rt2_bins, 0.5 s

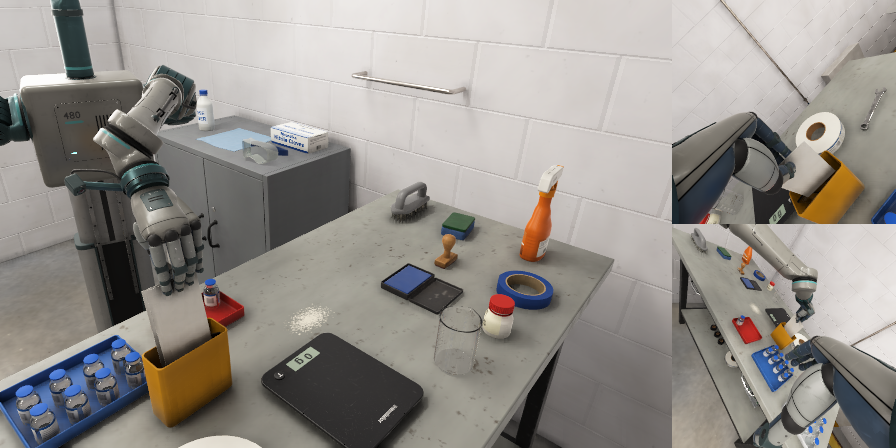R 489 -250 324, 0 0 -100, 71 70 0, 93, tips 15 -10 122, 21 103 119, 4 105 123, -13 105 119, -28 101 98. L 797 24 211, 21 5 -98, -97 -9 -21, 0, tips 16 -40 121, 22 -56 121, 4 -54 122, -12 -51 119, -28 -53 107. Camera 1396 -60 591, -77 45 -45, 50 87 2

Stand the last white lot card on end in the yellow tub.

0 128 128 128 128 128 128 0 128 128 128 128 128 128 128 128 128 128 128 128 128 128 128 130 122 122 124 127 128 255 128 128 128 128 128 128 128 128 128 128 128 128 128 128 128
